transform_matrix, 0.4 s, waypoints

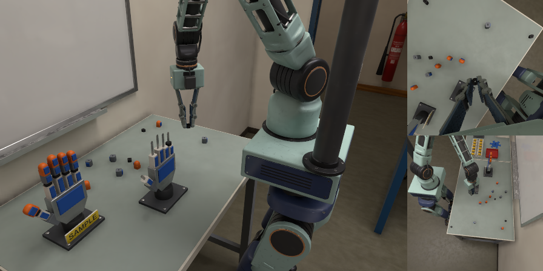R 364 -15 196, 0 0 -100, -71 -70 1, 13. Base. Camera -125 759 644, 42 -77 -48, -87 -49 1
matrix: 0.702 -0.712 -0.004 0.364 -0.712 -0.702 -0.004 -0.015 0.000 0.005 -1.000 0.196; gripper: 0.013
base: 0.000 0.000 0.000

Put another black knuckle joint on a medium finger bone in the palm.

matrix: 0.273 -0.962 -0.002 0.368 -0.962 -0.273 0.004 0.080 -0.004 0.001 -1.000 0.246; gripper: 0.000
base: 0.000 -0.001 0.000
